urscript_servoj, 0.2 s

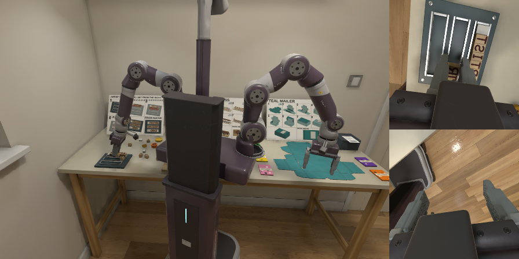R joints 74 -2 39 108 0 35 -75, 140 -477 147, 0 0 -100, 0 -100 0, 94. L joints 109 9 49 105 -119 1 123, -61 532 63, -12 30 -95, 93 38 0, 21. Torso joints 685. Base. Camera -788 -321 674, 82 40 -41, 44 -90 1
servoj([1.3001, -0.0367, 0.6814, 1.8919, 0.0072, 0.6082, -1.3070]) # right
rq_move(0) # right
servoj([1.8979, 0.1521, 0.8484, 1.8274, -2.0830, 0.0216, 2.1428]) # left
rq_move(198) # left
set_torso([0.685])
set_base([0.000, 0.000, 0.0000])

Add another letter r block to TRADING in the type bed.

servoj([1.8952, 0.1575, 0.8378, 1.8329, -2.0809, 0.0225, 2.1430]) # left
rq_move(211) # left
set_base([0.000, 0.000, -0.0001])
